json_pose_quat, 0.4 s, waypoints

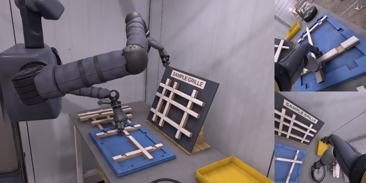R 554 11 492, 0 0 -100, 100 0 0, 96, tips 15 -12 123, 21 106 124, 4 106 125, -13 107 122, -28 104 102. L 436 258 23, 0 0 -100, -25 97 0, 17, tips 15 -30 124, 23 -62 125, 6 -63 125, -10 -43 56, -22 -42 51. Camera 209 -969 712, 25 91 -33, 97 -26 3
{"right": {"position": [0.554, 0.011, 0.492], "rotation": [0.000, -0.707, -0.707, 0.000], "gripper": 0.096, "thumb": [0.015, -0.012, 0.123], "index": [0.021, 0.106, 0.124], "middle": [0.004, 0.106, 0.125], "ring": [-0.013, 0.107, 0.122], "little": [-0.028, 0.104, 0.102]}, "left": {"position": [0.436, 0.258, 0.023], "rotation": [0.001, -0.126, 0.992, -0.002], "gripper": 0.017, "thumb": [0.015, -0.030, 0.124], "index": [0.023, -0.062, 0.125], "middle": [0.006, -0.063, 0.125], "ring": [-0.010, -0.043, 0.056], "little": [-0.022, -0.042, 0.051]}}

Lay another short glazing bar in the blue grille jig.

{"left": {"position": [0.437, 0.258, 0.020], "rotation": [0.005, -0.127, 0.992, -0.005], "gripper": 0.002, "thumb": [0.017, -0.043, 0.121], "index": [0.023, -0.056, 0.123], "middle": [0.006, -0.057, 0.123]}}
